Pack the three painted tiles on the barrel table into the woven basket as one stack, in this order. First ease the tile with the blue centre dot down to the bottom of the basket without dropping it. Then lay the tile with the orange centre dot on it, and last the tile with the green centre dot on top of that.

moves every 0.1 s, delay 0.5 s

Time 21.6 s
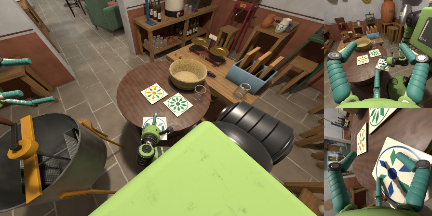C557 R494638317515548587579547460101e554622270 L424547297593509535535458416102e389581223

R502502499498501496490
R499498500498500496490e493502494
R498495500498500496490
R500492502500500497471e495501488
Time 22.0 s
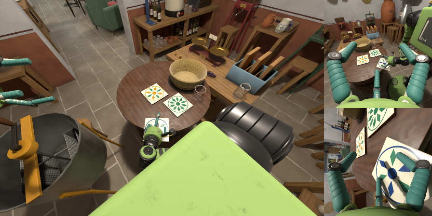C557 R495638316517548586578547459101e555622269 L424547297593509535535458416102e390581223

R500489499e496500483
R500486494501499499500e497499477
R499485486503498500500e500498472
R499488477505496500500e505496467
R498494467508494499500e511493460
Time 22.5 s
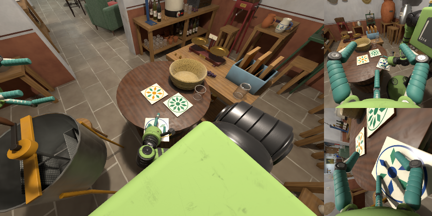C557 R494636316518549585579544458082e552623267 L424546297593510535535458416102e389581223

R497499459510493499500e515489454
R497502453512492499500e517486456
R496504451512491499500
R497508455513492498500
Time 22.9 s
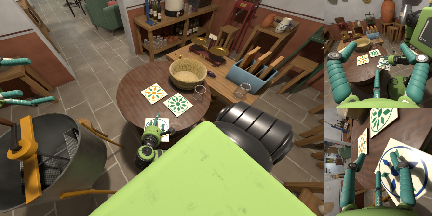C557 R494631312517546587580545461065e553622258 L424547297593510535535458416102e389581223

R497513462513493499500
R498520472515495499500
R499525480516497499500e495500496
R499529489516499499500e489501495
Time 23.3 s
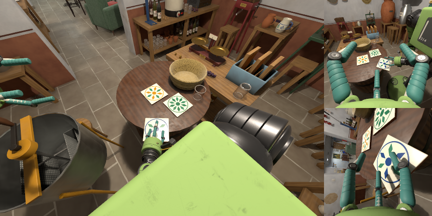C557 R493631297509535593584548474065e558618243 L424547297593509535535458416102e389581223

R499530496515500500500e485502497
R500525504512500500500
R500518511508500500500
R501510518504500500500
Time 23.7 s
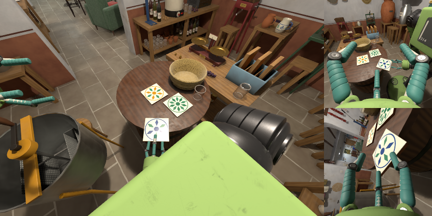C557 R492636286503520598586549487065e559617241 L424547297593510535535458416102e389581223

R501505522
R501501523
R500500521
R500500515
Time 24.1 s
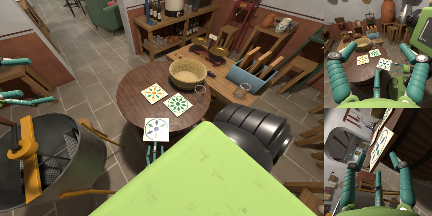C557 R492646285503502600586550497065e554618242 L424547297593510535535458416102e389581223

R500500510
hold
R500500503
R500500501
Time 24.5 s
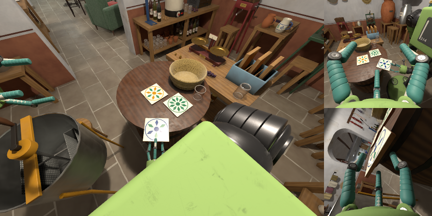C557 R492647293503500600586550498065e554619245 L424547297593510535535458416102e389581223

hold
hold
R500500500501500500460
R500500500501500500460
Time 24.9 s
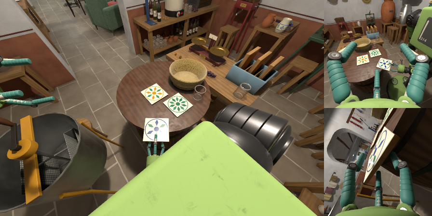C557 R492647296503500600586550498065e555620247 L424547297593510535535458416102e389581223

R500500500500500500460
R500500500500500500460
R500500499500500500477
hold
hold
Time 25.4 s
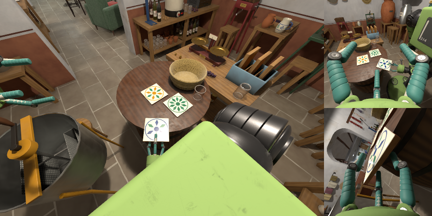C557 R492647296503500600586550498046e555620247 L424547297593510535535458416102e389581223

hold
hold
R500498499
R500495500
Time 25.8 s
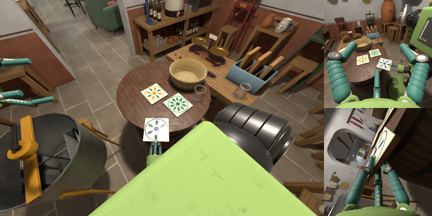C557 R492647296503500600586550498020e555620247 L424547297593510535535458416102e389581222

R501489502500500500500
R502483506
R505477514500500500500
R509472522
R513468534499500500500
R517467542499500500500
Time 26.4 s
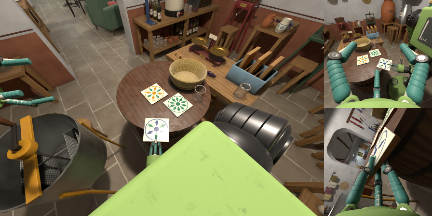C557 R492646296503501600587550497020e555620247 L424547297593510535535458416102e389581222

R519466550499501500500
R521467552498501500500e522496529
R521468554498502500500
R522469554497503500500
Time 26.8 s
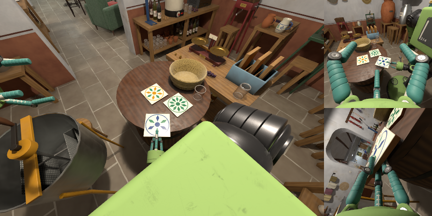C557 R496636305502504600587550496020e561619249 L424547297593509535535458416102e389581223

R523470555497504500500
R524472554497504501500
R526474555496505501500e510494532
R527476555495506501500e507493534
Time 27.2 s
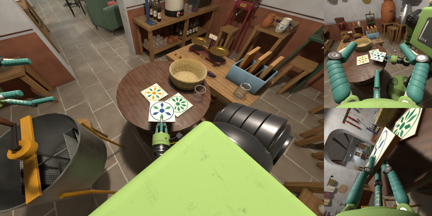C557 R502626320503508600587550493020e570617258 L424547297593510535535458416102e389581222

R528478556494507500500e505493535
R528480556493507501500e503493535
R529482555491507501500
R530483555490506502500
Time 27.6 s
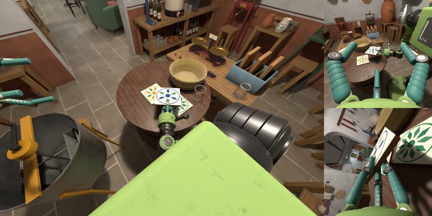C557 R512616342509515599586550485020e574615268 L424547297593510535536458416102e389581222

R531484555489505502500
R531485555487504502500
R532485554486502502500
R532485554484501503500
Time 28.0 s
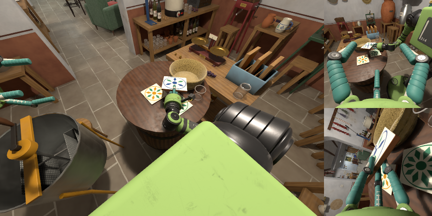C557 R522610361516526595583548473020e576613280 L424547297593510535536458416102e389581222

R532485553484500503500
R531485552483499503500
R528486546484498503500
R524487539486498503500
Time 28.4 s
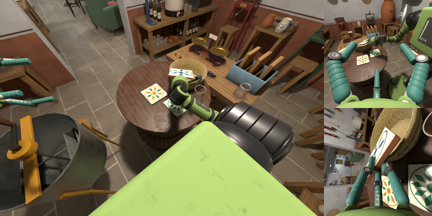C557 R531606377518540590581546464020e577607293 L424547297593510535536458416102e389581222

R518490528490498502500
R512493519494499501500
R507496510497500501500
hold
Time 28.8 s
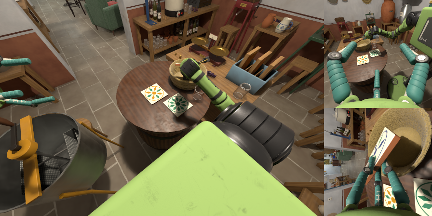C557 R542601397514561578580539455020e579598306 L424547297593510535536458416102e389581222

hold
hold
R500502499
R500508498
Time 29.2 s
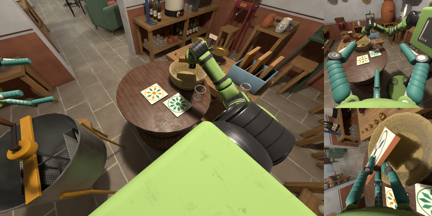C557 R546599403511567573580537453020e579592313 L424547297593510535536458416102e389581222

R500517498
R500525497e499513488
R500533497e498516485
R500538498
R500539499
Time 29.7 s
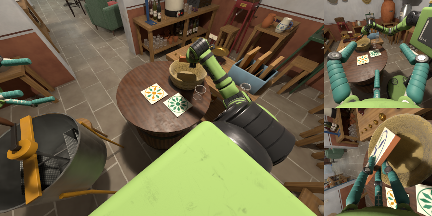C557 R546601403511568573580537453020e579592313 L424547297593510535535458416102e389581222

R500536499
R500529500
R500523500
R500515502
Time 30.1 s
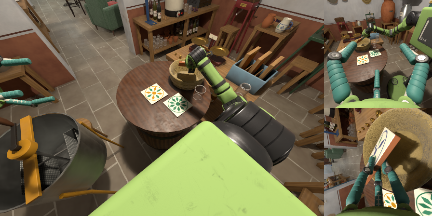C557 R547611403511567573580537453020e578597308 L424547297593510535535458416102e389581222

R500510501501500500500
R500506501
R500503500
R500502500
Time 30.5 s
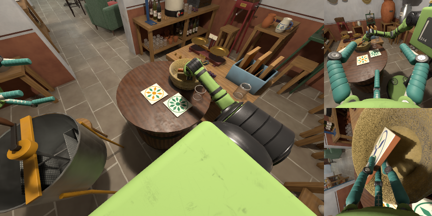C557 R547622403512567573580537453020e578600305 L424547297593510535535458416102e389581222

hold
hold
R500502501499500500540
R500502501499500500540
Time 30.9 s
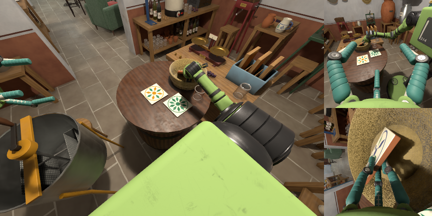C557 R547625404512567574580537453020e577601305 L424547297593510535535458416102e389581223

R500502501499500500540
R500500500500500500540
R500499500500500500535
hold
R500499500
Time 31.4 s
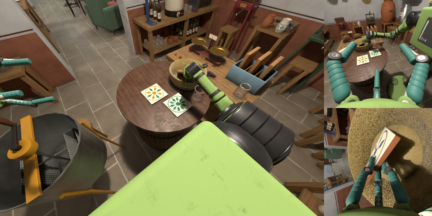C557 R547626404512567574580537453024e577601305 L424547297593510535535458416102e389581223

hold
hold
hold
R500500500499500500500
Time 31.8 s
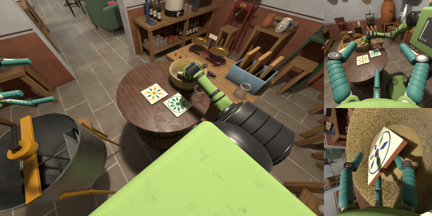C557 R547626404512567573580537453090e577601305 L424547297593510535535458416102e389581222

R500504498494500501500
R500509497489500502500
R500514495484500503500
R500518495481500503500
R499519495480500503500
R499520495480500503500
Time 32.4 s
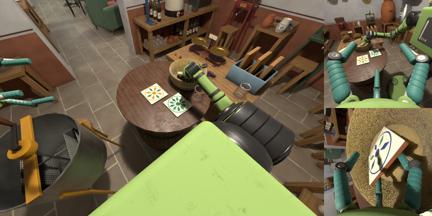C557 R547626404512568572580536453091e577600305 L424547297593510535535458416102e389581223

R500520495481500503500
R500520496482500502500
R500517496484500502500
R499515496485499502500
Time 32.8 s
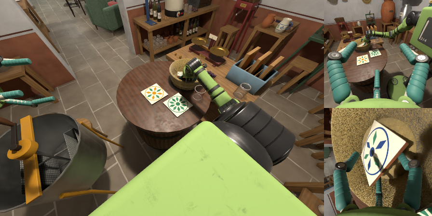C557 R546633402509584554579527445091e575598310 L424547297593510535535458416102e389581223

R499513496487500502500
R499511497489500502500
R499508497492500501500
R500506497494499501500
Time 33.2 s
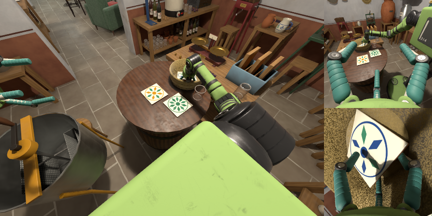C557 R546639400506593535578518440091e570595316 L424547297593510535536458416102e389581223

R500506497495499500500
R500503497
R500502496
R499501496
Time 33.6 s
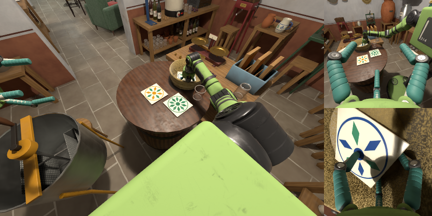C557 R546642400504597525578513438091e566594320 L424547297593510535536458416102e389581223

R499501496
hold
hold
hold
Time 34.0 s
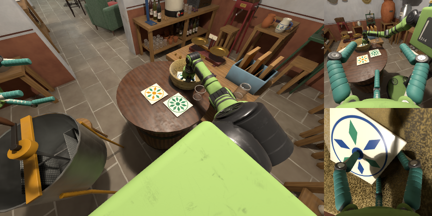C557 R546643398503598521578511439091e566593320 L424547297593510535536458416102e389581222

R500499499
R500495498
R500488497e501500499
R500480497501501500500
R500471497503501500500
R500464496506500499500
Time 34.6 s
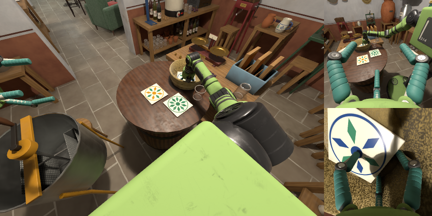C557 R546643398503598521578510439090e566594320 L424547297593510535535458416102e389581222

R500456495510500498500
R497453493513499498500
R491453492515499498500e514501491
R482458490517497498500e509504491
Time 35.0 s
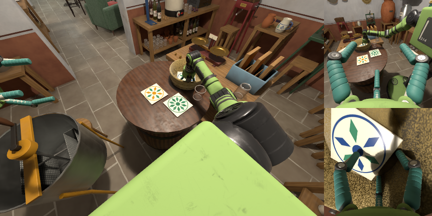C557 R545637397503598522578511438090e567593319 L424547297593510535535458416102e389581223

R469468490517494498500e502508492
R458478488517491498500
R448490487516489499500
R442498486516487500500
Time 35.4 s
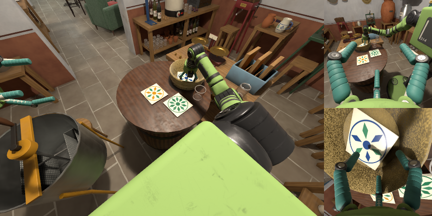C557 R544622395505593535579518441091e573592317 L424547297593510535535458416102e389581223

R440507486515486501500
R440514487515486501500e485520488
R442522488514486502500e484522485
R443528489513485502500e484522483
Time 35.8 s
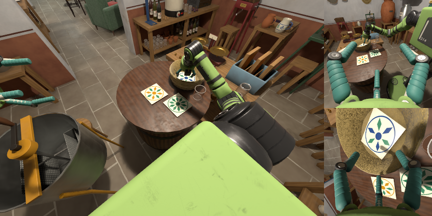C557 R534613391504585552583526451091e573595314 L424547297593510535535458416102e389581223

R445533490513485503500
R449536491512486503500
R455536492511488503500
R463532494509489503500
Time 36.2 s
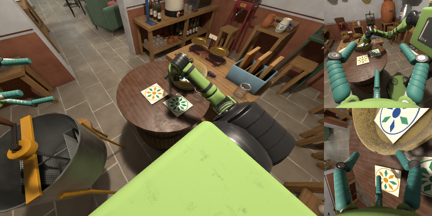C557 R514615387495574567589533470091e568602311 L424547297593510535535458416102e389581223

R473525496506492502500
R483517497504494502500
R491509499
hold
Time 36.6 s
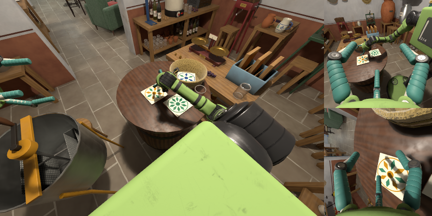C557 R493628384479562576592539493091e563608305 L424547297593510535535458416102e389581223

hold
hold
hold
hold
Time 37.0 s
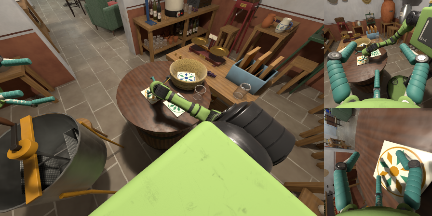C557 R486635382472557577591541502091e561611302 L424547297593510535535458416102e389581223

hold
R501499501
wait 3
R500501500
R500506502
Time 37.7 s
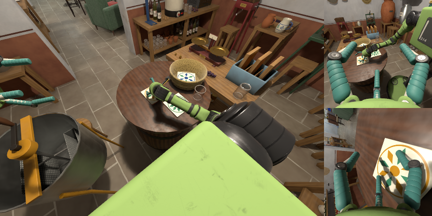C557 R485635383472556577591541503091e561611302 L424547297593510535535458416102e389581223

R501510503
R501510503
R500507502
R497506499500501500500
R493507496
R485508491499504500500
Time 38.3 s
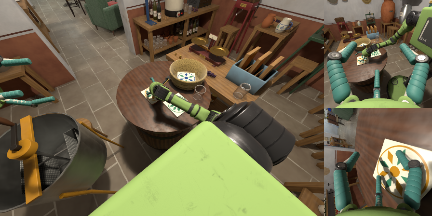C557 R485636383472556577591541503091e561611302 L424547297593510535535458416102e389581223

R476509484499505500500
R468509477498507501497
R465509472498509501496
R464509468497510501500
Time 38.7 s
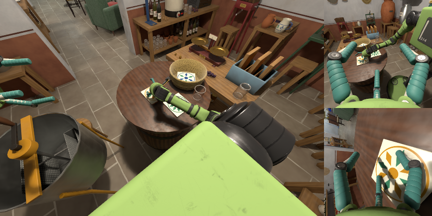C557 R485637384472555578591541503091e559611302 L424547297593510535536459416102e389581223

R466510466497510501500
R471510462497508501500
R476510459498507502500
R483510455498506502500
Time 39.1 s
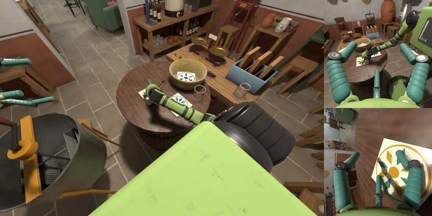C557 R477637379479555581591540497087e549615299 L424547297593510535536459416102e389581223

R489510453497506502500
R497510452497505501500
R504509453497504500500
R513509454497504500500
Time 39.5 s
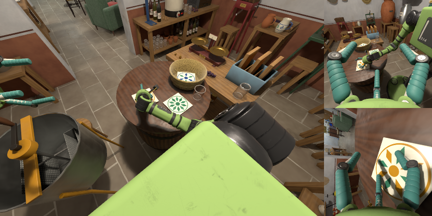C557 R467637367487555583591540487087e537619293 L424547297593510535536458416102e389581223

R519509456497505500500
R526509458497506500500
R530509461497507499500
R534509463497507498500
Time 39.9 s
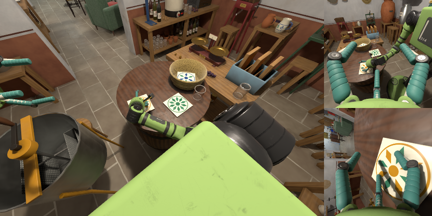C557 R464637354491554584589542483086e534621284 L424547297593510535535458416102e389581223

R536508466497508498500
R539508468497508498500
R540508470497509498500
R541508471498509497500
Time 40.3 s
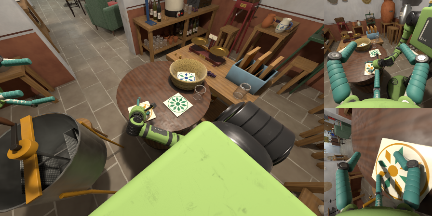C557 R470638340495554584587543477086e540623275 L424547297593509535535458416102e389581223

R541508471498510497500
R539508473498509497500
R535508477498509497500
R527507483
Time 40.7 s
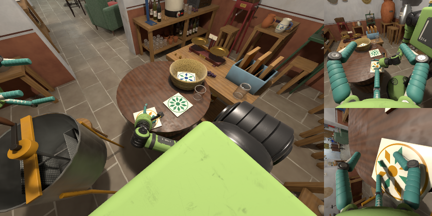C557 R483638328502555583584544468086e548623266 L424547297593509535535458416102e389581223

R520507488497505496500
hold
R508507496
hold
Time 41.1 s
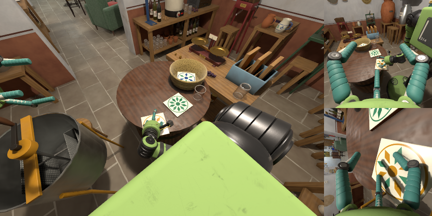C557 R495638319511555583580545460086e556622259 L424547297593509535535458416102e389581223

hold
hold
R502503499498500497490
R500499501498500497490e492501494
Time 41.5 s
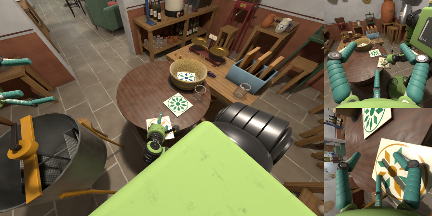C557 R499638317514555582579544457086e558621256 L424547297593509535535458416102e389581223

R500496502498500497490e491501490
R500493503500500497488e491500488
R500488499
R500486494502498499500
R501485486504496500500
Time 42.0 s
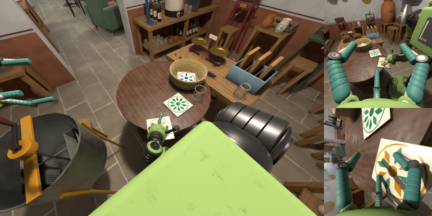C557 R499638316514556581579543456077e557621256 L424547297593509535535458416102e389581223

R503488478507492500500
R504493468511489500500
R505499460513486500500
R505503455515485500500
